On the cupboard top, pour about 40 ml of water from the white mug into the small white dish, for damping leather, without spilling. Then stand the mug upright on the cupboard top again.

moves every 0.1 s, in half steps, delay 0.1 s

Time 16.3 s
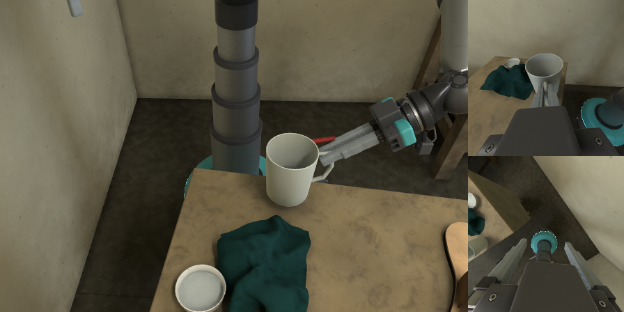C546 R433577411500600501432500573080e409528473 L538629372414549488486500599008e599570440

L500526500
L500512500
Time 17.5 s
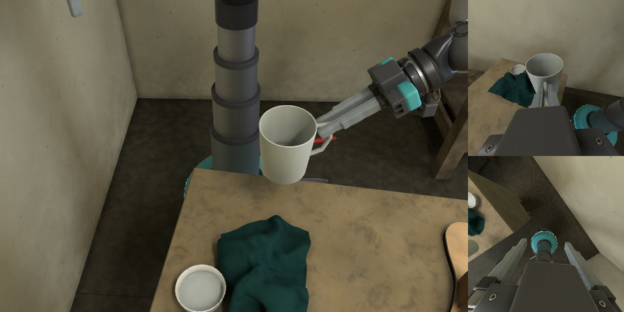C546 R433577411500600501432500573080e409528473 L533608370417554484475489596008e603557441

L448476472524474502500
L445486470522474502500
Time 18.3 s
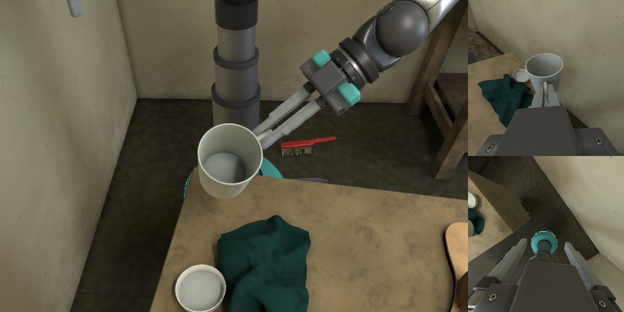C546 R433577411500600501432500573080e409528473 L508603356424558471442457569008e598540418

L447500468521476510500
L454506471519478509500
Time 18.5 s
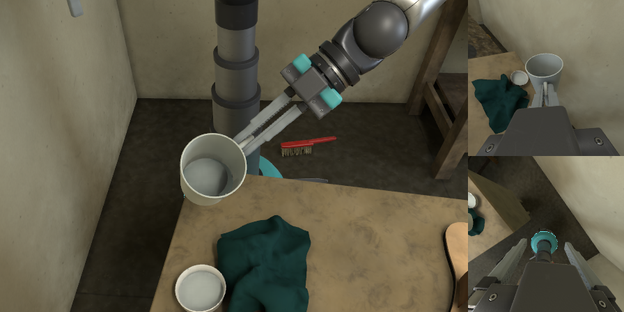C546 R433577411500600501432500573080e409528473 L502603352425558469437450559008e594535410

L456520474518478511500
L454546473518478513500
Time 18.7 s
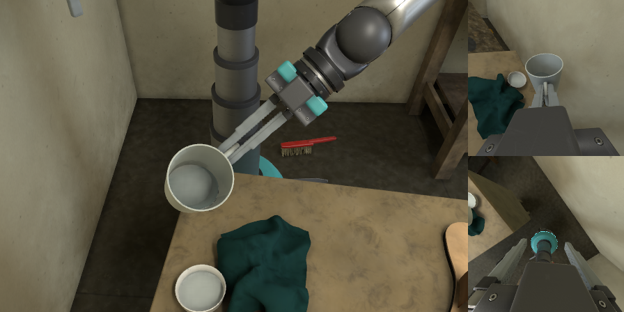C546 R433577411500600501432500573080e409528473 L497604349426558467434444550008e590533403

L458568472520478516500
L468586476521478516500
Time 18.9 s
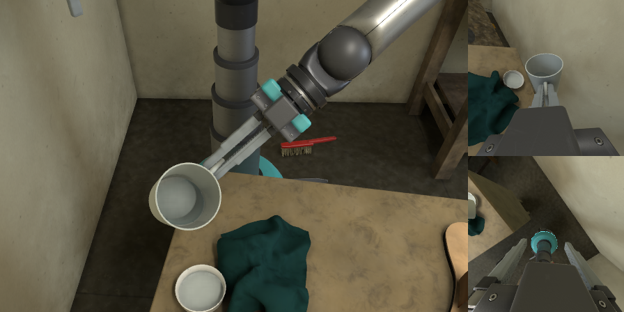C546 R433577411500600501432500573080e409528473 L492610346426556464433437540008e584534397

L477584480521480516500
L488572488518484513500
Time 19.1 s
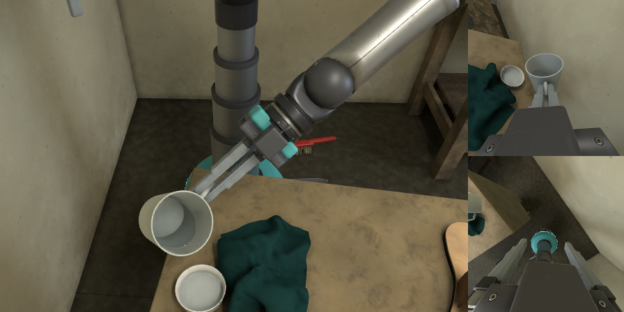C546 R433577411500600501432500573080e409528473 L489618344425555463434432532008e581542392

L495552495516488513500
L500530498512492510500
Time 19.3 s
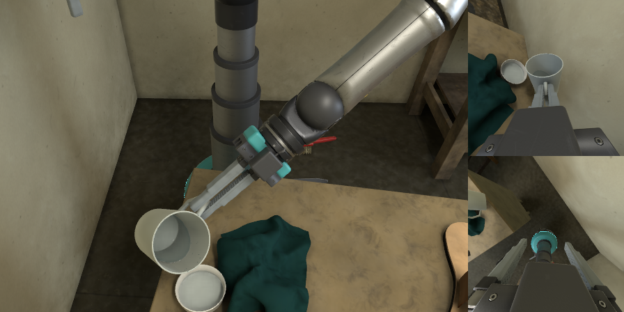C546 R433577411500600501432500573080e409528473 L487627343424554462437426521008e577548389

L502514500507496507500
L502506500504498503500
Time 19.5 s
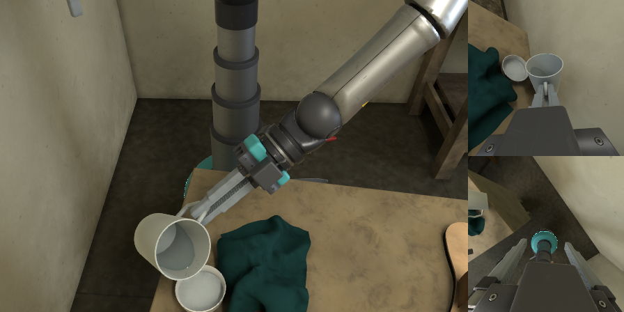C546 R433577411500600501432500573080e409528473 L487630343423552463439423517008e576550388

L500500500502498500500
L500498500
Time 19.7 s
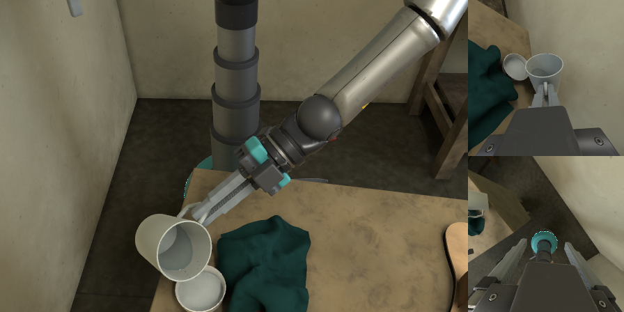C546 R433577411500600501432500573080e409528473 L488630343423553463439422515008e576551388

hold
hold
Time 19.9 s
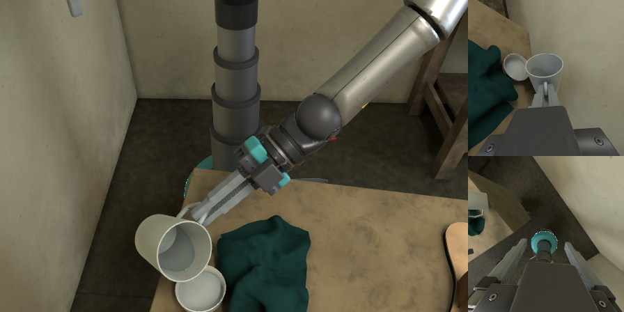C546 R433577411500600501432500573080e409528473 L488630343424553463439422515008e576551388

hold
hold
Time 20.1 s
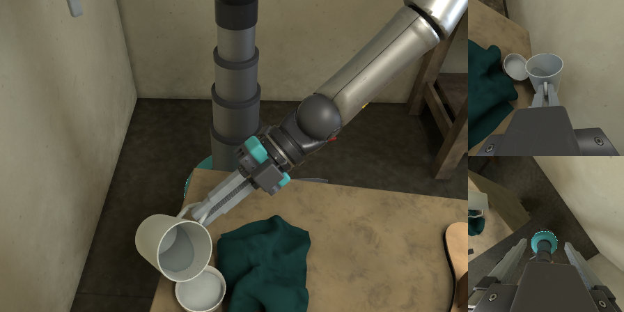C546 R433577411500600501432500573080e409528473 L488630343424553463439422515008e576551388

hold
hold
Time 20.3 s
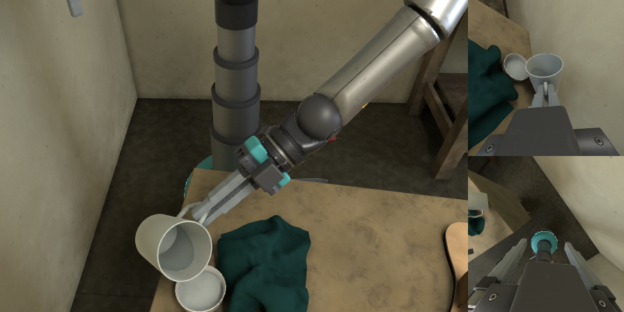C546 R433577411500600501432500573080e409528473 L488630343424553463439422515008e576551388

hold
hold
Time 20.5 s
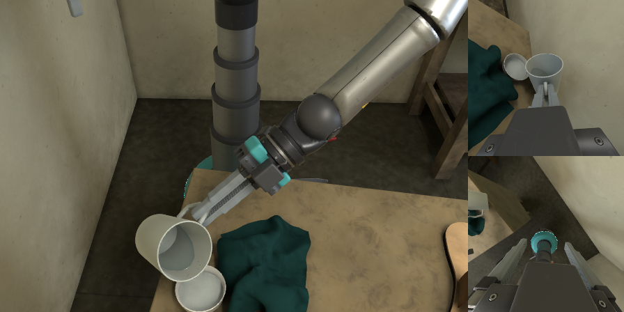C546 R433577411500600501432500573080e409528473 L488630343424553463439422515008e576551388

L500500498501500504500
L503500496505500507500
